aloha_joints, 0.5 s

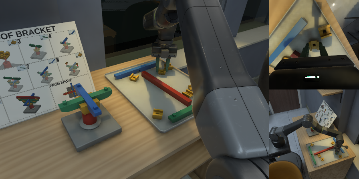R joints 25 69 42 0 69 11, 673 -354 28, 0 0 -100, -58 -81 0, 33. Torso joints 405. Base. Camera 49 217 488, 68 -46 -57, -55 -84 2
[0.432, 1.203, 0.727, 0.002, 1.211, 0.186, 0.30, 0.405, 0.000, 0.000, 0.000]

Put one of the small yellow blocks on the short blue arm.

[0.432, 1.183, 0.728, 0.002, 1.230, 0.186, 0.21, 0.405, 0.000, 0.000, 0.000]
